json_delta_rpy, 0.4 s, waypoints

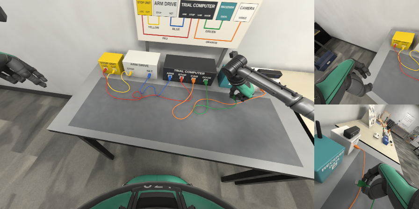R 505 -389 65, 14 -2 -99, -22 -97 -1, 9, tips 14 34 125, 25 59 126, 7 57 125, -10 43 56, -22 42 51. L 424 400 239, 3 -32 -95, -69 -69 21, 20, tips 15 -29 124, 24 -64 126, 6 -64 125, -10 -40 66, -21 -39 60. Base. Head 0 49. Camera 115 0 527, 59 0 -80, 0 -100 0

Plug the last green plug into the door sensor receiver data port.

{"right": {"position": {"x": 0.8, "y": -18.6, "z": -7.0}, "rotation": {"roll": -0.2, "pitch": 0.0, "yaw": -2.3}, "grip": 0.00, "thumb": {"thumb_x": 3.0, "thumb_y": 20.1, "thumb_z": -7.0}, "index": {"index_x": -2.9, "index_y": -13.2, "index_z": -4.6}, "middle": {"middle_x": -1.0, "middle_y": -10.6, "middle_z": -4.6}, "ring": {"ring_x": -0.4, "ring_y": -0.4, "ring_z": 0.0}, "little": {"little_x": 0.6, "little_y": -0.8, "little_z": 0.7}}, "left": {"position": {"x": 0.0, "y": 0.3, "z": -0.2}, "thumb": {"thumb_x": 0.4, "thumb_y": 0.3, "thumb_z": 0.5}, "index": {"index_x": 0.0, "index_y": 0.1, "index_z": 0.0}, "middle": {"middle_x": 0.1, "middle_y": 0.0, "middle_z": 0.4}, "ring": {"ring_x": 0.0, "ring_y": 0.1, "ring_z": 0.0}, "little": {"little_x": 0.2, "little_y": 0.0, "little_z": 0.1}}, "base": {"forward": -0.2, "left": 0.0, "turn_left": 0.0}, "head": {"pan": -0.1, "tilt": -0.1}}
